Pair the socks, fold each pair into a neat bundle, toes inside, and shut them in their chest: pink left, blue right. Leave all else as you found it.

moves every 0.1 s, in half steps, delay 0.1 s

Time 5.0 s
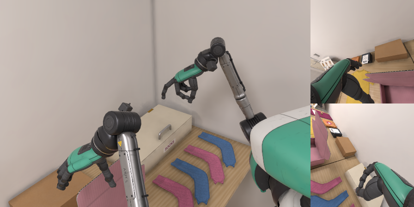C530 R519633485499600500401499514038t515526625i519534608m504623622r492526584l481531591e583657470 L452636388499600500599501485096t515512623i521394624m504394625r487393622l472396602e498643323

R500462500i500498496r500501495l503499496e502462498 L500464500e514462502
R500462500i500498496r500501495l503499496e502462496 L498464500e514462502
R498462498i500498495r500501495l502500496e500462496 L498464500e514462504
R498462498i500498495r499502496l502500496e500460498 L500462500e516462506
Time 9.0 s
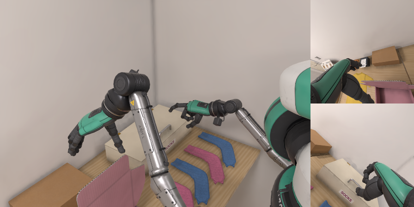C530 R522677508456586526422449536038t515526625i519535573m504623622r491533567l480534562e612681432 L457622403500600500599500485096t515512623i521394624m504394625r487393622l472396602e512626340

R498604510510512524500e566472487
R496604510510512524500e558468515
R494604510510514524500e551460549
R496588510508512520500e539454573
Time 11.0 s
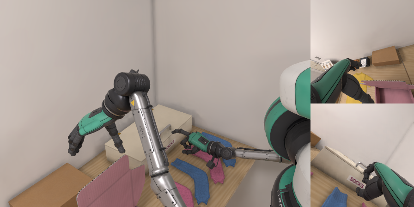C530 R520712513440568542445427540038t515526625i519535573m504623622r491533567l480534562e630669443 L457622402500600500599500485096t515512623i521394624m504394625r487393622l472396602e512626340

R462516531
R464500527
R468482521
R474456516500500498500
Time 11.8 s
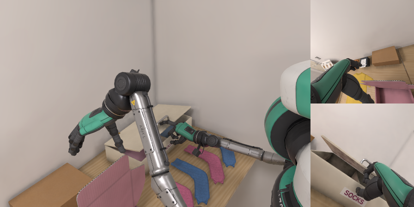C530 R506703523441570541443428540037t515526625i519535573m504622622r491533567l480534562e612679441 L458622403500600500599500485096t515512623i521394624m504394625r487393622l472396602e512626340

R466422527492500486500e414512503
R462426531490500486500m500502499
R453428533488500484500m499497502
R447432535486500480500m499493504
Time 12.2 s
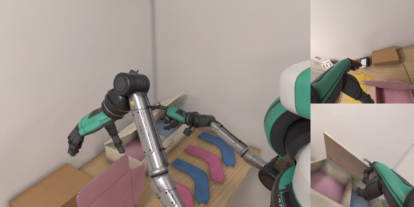C530 R498687529448578536437437545040t515526625i519535573m505628620r491533567l480534562e593682439 L457622403500600500599500485096t515512623i521394624m504394625r487393622l472396602e512627340

R443436537484500476500m498490504
R439442539482500472500m499491503
R439450539480500470500m499496500
R445458539478502470500m501505498
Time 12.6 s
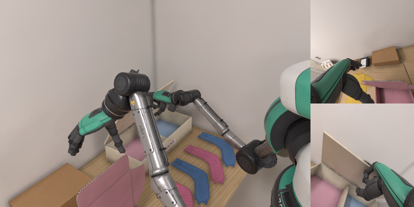C530 R487674536462589526427454551035t515526625i519535573m503617625r491533567l480534562e576673455 L457622403500600500599500485096t515512623i521394624m504394625r487393622l472396602e512627340

R451464537478502470500m502513494
R451466535480500472500m503517493
R451470533482500474500m503516492
R456472529488500482500m501508496
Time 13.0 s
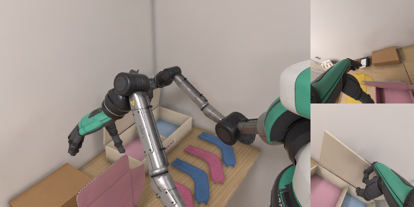C530 R477667544484598510420481557039t515526625i519535573m505627620r491533567l480534562e559652469 L457622403500600500599500485096t515512623i521394624m504394625r487393622l472396602e512627340

R462470523496498492500m499502500
R476458514506498508500m497497502
R494446504514500518500m496492504
R506446494518500522500m498492503
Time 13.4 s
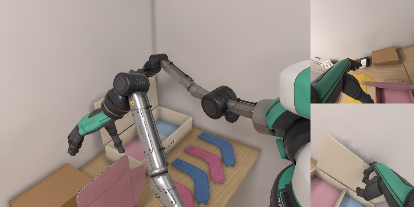C530 R470660549491600505419490557041t515526625i519535573m504630619r491533567l480534562e549631472 L457622403500600500599500485096t515512623i521394624m504394625r487393622l472396602e512626340

R510450490514500520500m500497501
R508470492508500512500m502501500
Rm501501499
hold
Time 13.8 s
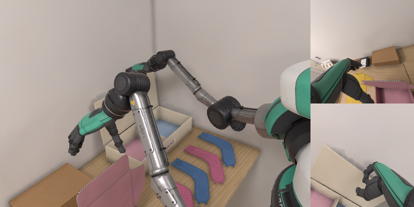C530 R471650548479597514421474556038t515526625i519535573m503623622r491533567l480534562e554641472 L457622403500600500599500485096t515512623i521394624m504394625r487393622l472396602e512626340

hold
R524504486498500498500t500489500i501501515m500472506r499502520l501500514
R552510471i502522545m500461505r496536552l496522541
R573520455496502496500i501542549m500468503r495538548l491542544e550572485
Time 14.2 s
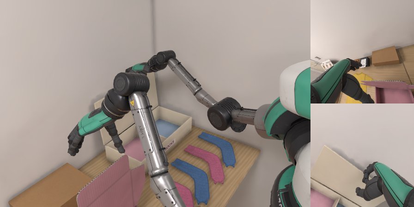C530 R473651547479597514421475556036t515524625i520534576m504617624r491532572l481533566e555643471 L457622403500600500599500485096t515512623i521394624m504394625r487393622l472396602e512626340

R579530441492504494500m500479498r498539528l492544527e552576475
R573542431492504494500t500499500i500523509l497522506
R559552425492504494500i500507502r501509502l500510500
R541560423492504492500r500504501l500505500
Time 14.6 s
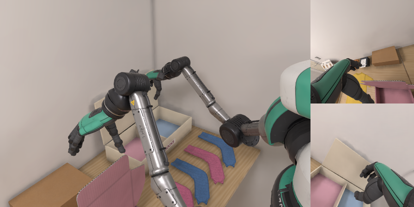C530 R488657536482598512422478559047t515515625i521575625m504579626r488574621l473575609e566659466 L457622403500600500599500485096t515512623i521394624m504394625r487393622l472396602e512626340

R523566420490502492500i500501500
R513570420490502492500
R509572420492504494500
R507570418494504494500
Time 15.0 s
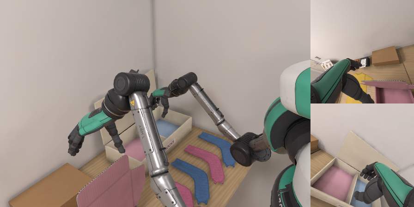C530 R494670519487599507423485562047t515515625i521577626m504578625r488578622l473580609e574672456 L457622403500600500599500485096t515512623i521394624m504394625r487393622l472396602e512626340

R507570418494502494500
R507570418492502494500
R509572418492504494500
R509572416492504494500
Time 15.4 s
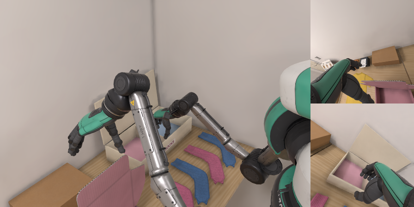C530 R496686501490599503424491564047t515515625i521577625m504578625r488578622l473580609e581680444 L457622403500600500599500485096t515512623i521394624m504394625r487393622l472396602e512626340

R511570416494504494500e549516461
R509568422494502496500e552510473
R507568430494502496500e550504487
R503570446494502496500e536502489
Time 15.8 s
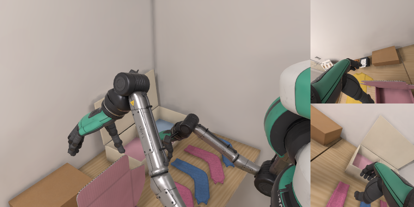C530 R498701484494600499426497567047t515515625i521577625m504578625r488578622l473580609e591684434 L457622403500600500599500485096t515512623i521394624m504394625r487393622l472396602e512626340

R499572462e530498498
R498570480e526496508
R498562492e516498506
R500556498e506500498
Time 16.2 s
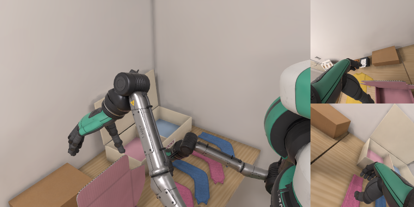C530 R499716475496600496426500568047t515515625i521577625m504578625r488578622l473580609e598684433 L457622403500600500599500485096t515512623i521394624m504394625r487393622l472396602e512626340

R500548500
R500528500
hold
hold
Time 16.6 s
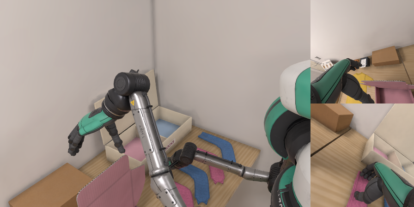C530 R498725475496600496426500568047t515515625i521577625m504577625r488578622l473580609e599684433 L457622403500600500599500485096t515512623i521394624m504394625r487393622l472396602e512626340

Rt500501500m501501501
Rt500504500i500497500m501498501r500497500l500497500
Rt500506500i500495500m500495500r500495500l500494500
Ri500495500r500495500
Rt500506500i500495500m500495500r500495500l500495500
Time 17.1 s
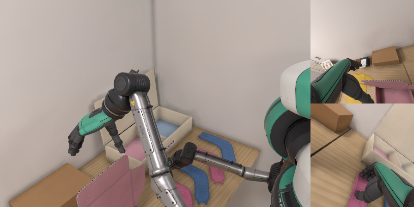C530 R498725475496600496426499568041t515518625i521574625m504574625r488575622l473576609e599684433 L457622402500600500599500485096t515512623i521394624m504394625r487393622l472396602e512626340

Ri500495500m500495500r500495500l500495500
Rt500506499i500495500r500495500l500495500
Rt500506499i500495500m500495500r500495500l500495500
Ri500495500m500496500r500495500l500495500
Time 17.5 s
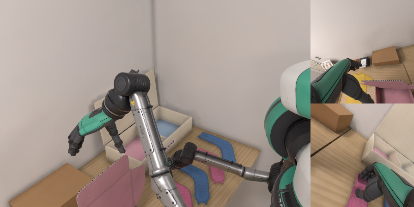C530 R498725475496600496426500567030t515523624i521568625m504569625r488568622l472570609e599684433 L457622402500600500599500485096t515512623i521394624m504394625r487393622l472396602e512626340

Rt500504500i500495500m500496500r500495500l500495500
Rt500503500i500495500m500496500r500495500l500495500
Rt500504501i500495500m500496501r500495500l500495500
Rt500504500i500494500m500496501r500495500l500495500
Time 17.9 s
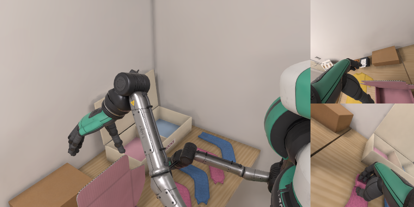C530 R498725475496600496426499567021t515527624i521562626m504563625r488562622l472564609e599684433 L457622402500600500599500485096t515512623i521394624m504394625r487393622l472396602e512626340

Rt500505500i500494500m500496500r500495500l500495500
Rt500506500i500494500m500495500r500495500l500495500
Rt500506500i500494500m500495500r500495500l500495500
Rt500506500i500494500r500495500l500495500
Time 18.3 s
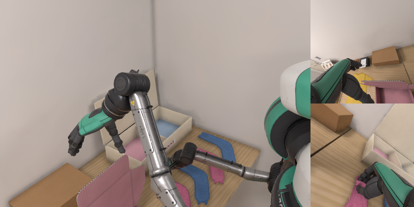C530 R498725475496600496426499567010t515532625i521555626m504558625r488556622l472557609e599684433 L457622402500600500599500485096t515512623i521394624m504394625r487393622l472396602e512626340

Rt500507499i500493498m500495500r500494500l501495500
Rt500507499i500494498m500495500r500494500l501495500
Rt500507499m500495500r500495500l500496500
Rt500502499m500495500l500497500
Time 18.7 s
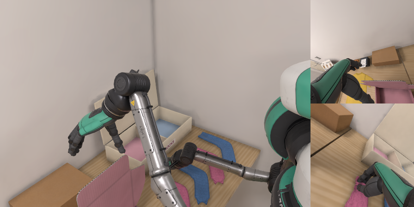C530 R498725475496600496426499568001t515536625i521551625m504552625r488549622l473551609e599684433 L457622402500600500599500485096t515512623i521394624m504394625r487393622l472396602e512626340

R504484500m500495500
R508458498t501509497m500499499
R512430494498502498500t501517495i499494498m500499498
R516416486494504494500t502522492i499491496m500498497
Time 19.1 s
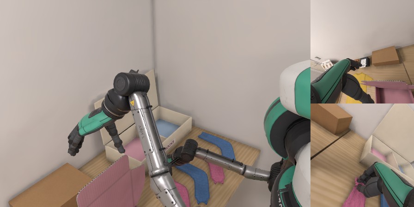C530 R499720474496600496426500568000t515536625i521550625m504549625r488547622l472549609e599684433 L457622403500600500599500485096t515512623i521394624m504394625r487393622l472396602e512626340

R520406478490504488500t502520493
R524402470484506484500
R527398464482508480500
R527396460480510478500
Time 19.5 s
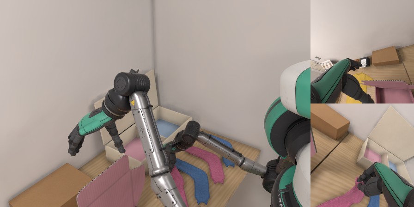C530 R504700469504599488430512570000t515539624i522551626m503551625r488547622l472549609e596684435 L457622403500600500599500485096t515512623i521394624m504394625r487393622l472396602e512626340

R523412466482508482500
R518434476486506488500e473476558
R516448486490504490500e516442622
R518454488492504488500e532414649
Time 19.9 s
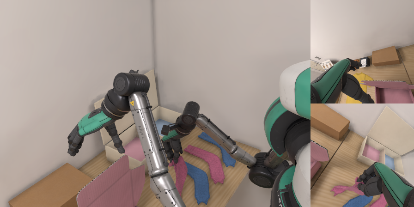C530 R509683462514596477436526572000t515539624i522551626m503551625r488547622l472549609e586681442 L457622402500600500599500485096t515512623i521394624m504394625r487393622l472396602e512626340

R532456493488504488500e534408627
R560454497486506486500e552408599
R586456505486506486500e575422567
R602472518488504488500e592452523
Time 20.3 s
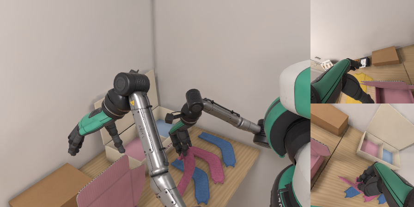C530 R519674461521593470441537572000t515539624i522551626m503551625r488547622l472549609e595663469 L457622403500600500599500485096t515512623i521394624m504394625r487393622l472396602e512627340

R610490530490504492500e600482488
R609498536492504492500e602494470
R607502538494502492500e599492462
R605502540494502492500e601478458
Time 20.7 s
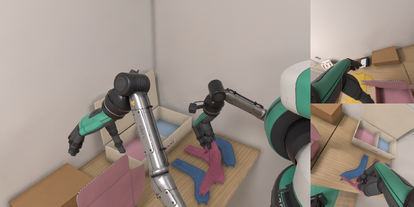C530 R542672467525589463446545571000t515539624i522551626m503551625r488547622l472549609e615657468 L457622403500600500599500485096t515512623i521394624m504394625r487393622l472396602e512627340

R599504538494502492500e597464460
R584502529496502494500e581460465
R562500521e552474471
R532498511500500496500
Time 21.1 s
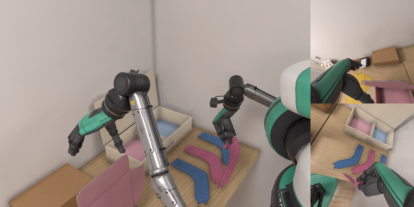C530 R561672473528587459449549570000t515539624i522551626m503551625r488547622l472549609e635651459 L457622403500600500599500485096t515512623i521394624m504394625r487393622l472396602e512626340

hold
hold
hold
R500500500
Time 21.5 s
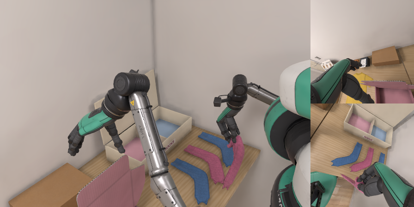C530 R563672474529587460449550570000t515539624i522551626m503551625r488547622l472549609e638650457 L457622403500600500599500485096t515512623i521394624m504394625r487393622l472396602e512626340

hold
hold
hold
hold
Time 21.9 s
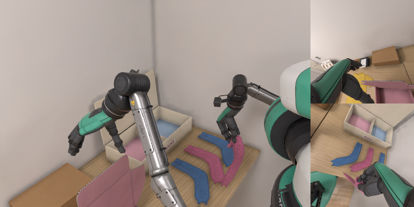C530 R563672474529587460449550570000t515539624i522551626m503551625r488547622l472549609e638650458 L457622403500600500599500485096t515512623i521394624m504394625r487393622l472396602e512626340

hold
hold
R494504516
R487512534
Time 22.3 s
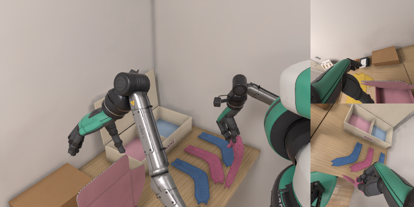C530 R563672474529587460449550570000t515539624i522551626m503551625r488547622l472549609e638650458 L457622403500600500599500485096t515512623i521394624m504394625r487393622l472396602e512626340

R485530542
R485548544
R483560548500498502500
R481562556504498504500
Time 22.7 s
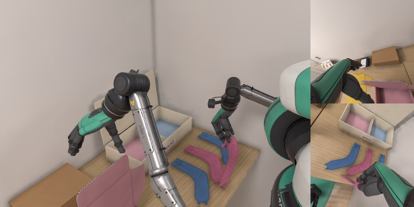C530 R560680484530586459449550570000t515539624i522551626m503551625r488547622l472549609e636649460 L457622403500600500599500485096t515512623i521394624m504394625r487393622l472396602e512626340

R479560558512496512500
R481556558518492518500
R483556556522490522500e512512478
R485556556524490524500e512514474
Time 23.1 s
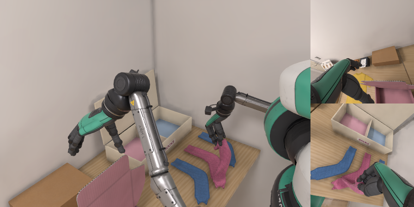C530 R555693496523592467442540571000t515539624i522551626m503551625r488547622l472549609e635651460 L457622403500600500599500485096t515512623i521394624m504394625r487393622l472396602e512626340

R483554554524490524500
R477552550522490524500
R473550546522492524500
R471548544522492522500
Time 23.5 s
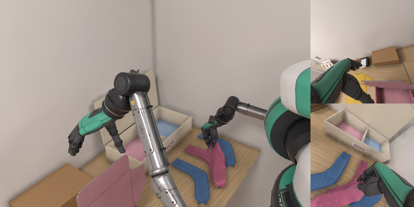C530 R551705508509598483432518571000t515539624i522551626m503551625r488547622l472549609e636654456 L457622403500600500599500485096t515512623i521394624m504394625r487393622l472396602e512626340

R471546544520492522500
R473544542520492520500
R479544536516494514500m501495498
R482542530510496510500
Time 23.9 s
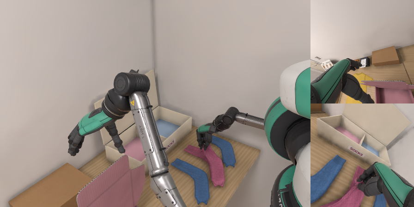C530 R544715518496600497426499568000t515539624i522552626m503551625r488547622l472549609e633659454 L457622403500600500599500485096t515512623i521394624m504394625r487393622l472396602e512626340

R486538526
R488532522
R492520512
hold
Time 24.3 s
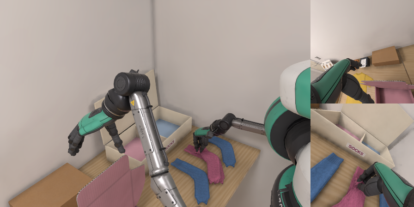C530 R541723523493600499426495567000t515539624i522552626m504551625r488547622l472549609e628662455 L457622403500600500599500485096t515512623i521394624m504394625r487393622l472396602e512626340

hold
hold
R494498506i498490496m501496498
R486500510t501508497i498498499m500503500r499508501l498507501
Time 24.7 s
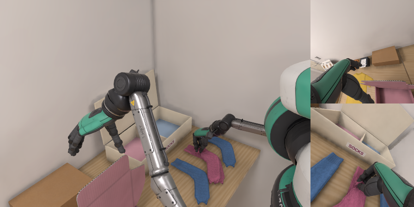C530 R541723523493600499426495567000t515539624i522552626m504551625r488547622l472549609e628662455 L457622403500600500599500485096t515512623i521394624m504394625r487393622l472396602e512626340

R482500512t500490500i499514501m500516501r499519501l497517502
R484496510t500478500i499522500m500521500r499527500l500528500
R488478506t501475501i500524499r500519499
R492456502t500484500i500515499m500513499r501509499
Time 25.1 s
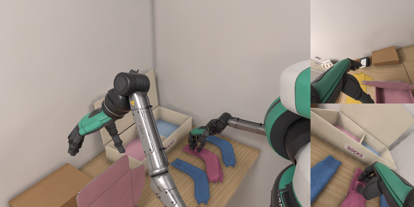C530 R537722526493600499426495567027t515526624i521568626m504568626r486569623l470571611e625662458 L457622403500600500599500485096t515512623i521394624m504394625r487393622l472396602e512626340

R492432490t500494500m500507500r501507499l501506499
R488422476498502498500i500501500
R469446452496506498500
R449480431496508496500r500501500e486510500
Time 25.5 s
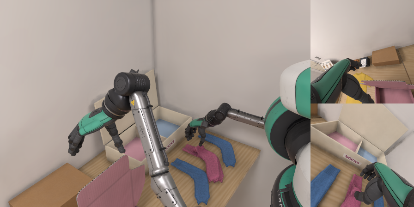C530 R535708522493600499427496568047t515515624i521578625m504577625r487578621l472580609e626660459 L457622403500600500599500485096t515512623i521394624m504394625r487393622l472396602e512626340

R437502423496508496500e474518502
R435512427498508496500
R449530441498506498500
R467544457498504498500
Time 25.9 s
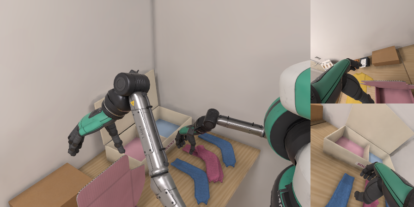C530 R522710507496600497431499572047t515515624i521578625m504578625r487578621l472580609e621664459 L457622403500600500599500485096t515512623i521394624m504394625r487393622l472396602e512627340

R484554474
R494556488
R498554496
R500544500
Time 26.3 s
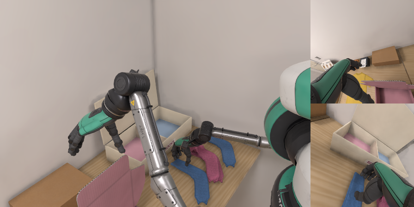C530 R519721502497600496432500573047t515515624i521578625m504578625r487578621l472580609e617668456 L457622403500600500599500485096t515512623i521394624m504394625r487393622l472396602e512627340

R502526498
hold
R502506498
hold
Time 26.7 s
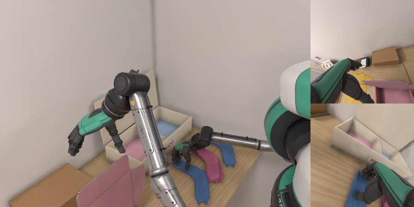C530 R519725502496600497432499573047t515516624i521578625m504578625r487578621l472580609e617670455 L457622402500600500599500485096t515512623i521394624m504394625r487393622l472396602e512626340

R502504500498500500500m500501500
Rt500505500i500495500m500495500r500495500l500495500
hold
Rt500505500i500495500r500495500l500495500
Rt500505500i500495500m500496501r500495500l500495500
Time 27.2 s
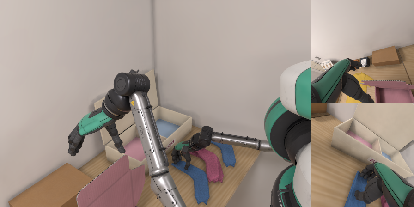C530 R519725502496600496432500573041t515518624i521574625m504574625r487575622l472576609e617669455 L457622402500600500599500485096t515512623i521394624m504394625r487393622l472396602e512627340

Ri500495500m500496501r500495500l500495500
Rt500505500i500495500m500495500r500495500l501495500
Rt500505500i500495500m500495500r500495500l501495500
Rt500505500i500495500m500495500r500495500l500495500
